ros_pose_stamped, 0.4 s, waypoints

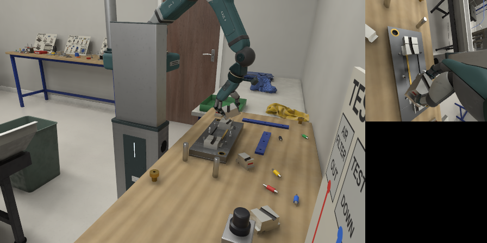R -55 -431 150, 47 -18 -86, -45 79 -41, 50, tips 16 15 124, 22 79 125, 5 79 125. Base. Camera -1091 -655 490, 86 37 -36, 41 -91 4
pose: {position: {x: -0.0546, y: -0.4310, z: 0.1504}, orientation: {x: -0.279, y: 0.924, z: -0.159, w: 0.207}}
gripper: {position: 0.0496}
thumb: {thumb_x: 0.0155, thumb_y: 0.0146, thumb_z: 0.1243}
index: {index_x: 0.0217, index_y: 0.0789, index_z: 0.1253}
middle: {middle_x: 0.0047, middle_y: 0.0794, middle_z: 0.1253}
base: {forward: 0.0000, left: 0.0000, turn_left: 0.000}

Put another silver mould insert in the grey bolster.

pose: {position: {x: -0.0511, y: -0.4275, z: 0.1533}, orientation: {x: -0.400, y: 0.866, z: -0.199, w: 0.226}}
gripper: {position: 0.0348}
thumb: {thumb_x: 0.0178, thumb_y: 0.0517, thumb_z: 0.1142}
index: {index_x: 0.0207, index_y: 0.0544, index_z: 0.1195}
middle: {middle_x: 0.0040, middle_y: 0.0651, middle_z: 0.1220}
base: {forward: 0.0002, left: 0.0000, turn_left: 0.000}
